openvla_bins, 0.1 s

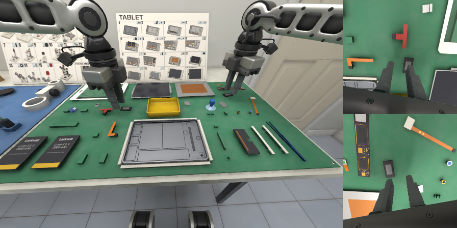R 228 -97 435, 1 75 66, 36 62 -70, 24. L -172 -38 370, -1 75 66, 14 -65 74, 25. Base. Head 0 41. Camera 260, 0 -75 -66

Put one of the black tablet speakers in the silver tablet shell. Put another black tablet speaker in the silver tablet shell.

130 126 135 129 134 135 57 129 128 133 127 122 121 57 128 128 128 128 128
